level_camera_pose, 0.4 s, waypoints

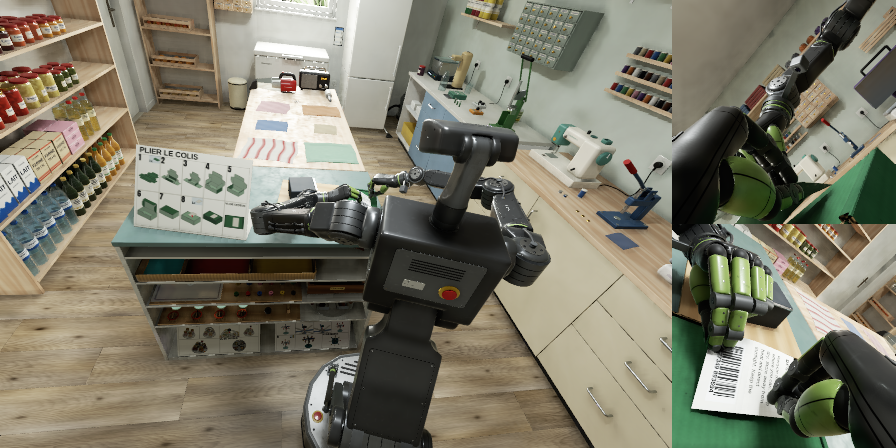R 246 730 1108, -28 95 14, -85 -31 43, 0, tips 13 49 121, 21 49 125, 2 49 125, -12 51 122, -28 87 110. L 191 730 1046, 88 43 20, -45 89 10, 0, tips 14 -33 126, 19 -43 118, 5 -46 118, -10 -41 66, -21 -39 60. Base. Camera 1701, 8 63 77, 99 -12 0
R561682527472595514415469543000t500500500i500500500m500500500r500500500l500500500 L548683511588543520455589510000t500500500i500500500m500500500r500500500l500500500 B500500500

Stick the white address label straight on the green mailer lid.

R560687527472595514415469543000t507523487i498483492m502492495l500502500 L548684512588543520455589510000t501497499i500502499m500501499
